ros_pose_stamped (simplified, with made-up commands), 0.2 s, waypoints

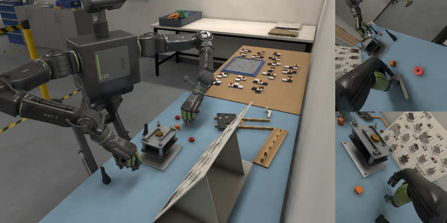R 478 -169 57, 0 0 -100, 66 75 0, 31, tips 15 24 125, 24 70 125, 6 69 125, -10 40 66, -21 39 59. L 354 231 30, 1 0 -100, -16 99 0, 0, tips 15 -38 124, 16 -57 125, 6 -44 71, -10 -40 63, -21 -39 57. Base. Camera 1116 -468 673, -69 52 -50, 61 79 -2
right_pose: {position: {x: 0.4777, y: -0.1690, z: 0.0571}, orientation: {x: -0.355, y: -0.935, z: 0.000, w: 0.001}}
right_gripper: {position: 0.0307}
right_thumb: {thumb_x: 0.0149, thumb_y: 0.0238, thumb_z: 0.1246}
right_index: {index_x: 0.0237, index_y: 0.0696, index_z: 0.1253}
right_middle: {middle_x: 0.0064, middle_y: 0.0694, middle_z: 0.1251}
right_ring: {ring_x: -0.0098, ring_y: 0.0402, ring_z: 0.0659}
right_little: {little_x: -0.0214, little_y: 0.0388, little_z: 0.0594}
left_pose: {position: {x: 0.3537, y: 0.2307, z: 0.0301}, orientation: {x: -0.079, y: 0.997, z: -0.001, w: 0.003}}
left_gripper: {position: 0.0000}
left_thumb: {thumb_x: 0.0148, thumb_y: -0.0382, thumb_z: 0.1241}
left_index: {index_x: 0.0163, index_y: -0.0569, index_z: 0.1251}
left_middle: {middle_x: 0.0062, middle_y: -0.0438, middle_z: 0.0708}
left_ring: {ring_x: -0.0096, ring_y: -0.0399, ring_z: 0.0626}
left_little: {little_x: -0.0208, little_y: -0.0392, little_z: 0.0566}
base: {forward: 0.0000, left: 0.0000, turn_left: 0.000}

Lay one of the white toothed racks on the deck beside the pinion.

right_pose: {position: {x: 0.4776, y: -0.1691, z: 0.0572}, orientation: {x: -0.355, y: -0.935, z: 0.000, w: 0.001}}
right_gripper: {position: 0.0308}
right_thumb: {thumb_x: 0.0150, thumb_y: 0.0239, thumb_z: 0.1247}
right_index: {index_x: 0.0237, index_y: 0.0695, index_z: 0.1253}
right_middle: {middle_x: 0.0064, middle_y: 0.0695, middle_z: 0.1250}
right_ring: {ring_x: -0.0098, ring_y: 0.0401, ring_z: 0.0659}
right_little: {little_x: -0.0212, little_y: 0.0388, little_z: 0.0595}
left_pose: {position: {x: 0.3536, y: 0.2306, z: 0.0302}, orientation: {x: -0.079, y: 0.997, z: -0.001, w: 0.002}}
left_thumb: {thumb_x: 0.0168, thumb_y: -0.0512, thumb_z: 0.1198}
left_index: {index_x: 0.0179, index_y: -0.0442, index_z: 0.1201}
left_middle: {middle_x: 0.0062, middle_y: -0.0439, middle_z: 0.0673}
left_ring: {ring_x: -0.0095, ring_y: -0.0399, ring_z: 0.0591}
left_little: {little_x: -0.0201, little_y: -0.0397, little_z: 0.0550}
